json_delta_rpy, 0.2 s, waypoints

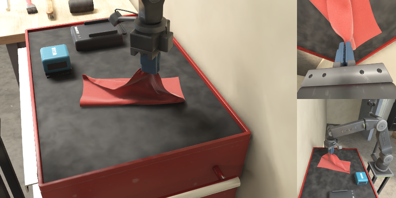R 475 -48 1062, 0 0 -100, 69 72 0, 2. Camera 266 -672 1493, 24 74 -63, 95 -31 -1

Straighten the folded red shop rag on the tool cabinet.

{"arm": {"position": {"x": 27.2, "y": 25.2, "z": -3.0}, "rotation": {"roll": 0.0, "pitch": 0.0, "yaw": -7.0}, "grip": 0.05}}
